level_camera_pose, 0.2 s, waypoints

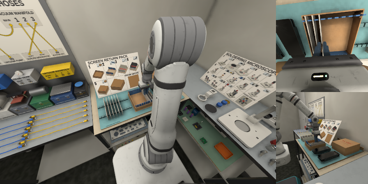R 61 537 503, 0 100 0, -92 0 -39, 8. Base. Head -23 46. Camera 612, 0 72 69, 100 0 0
R515634376500600500408500461008 B500500500 E500500

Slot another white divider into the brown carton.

R494628367500600500408500462009
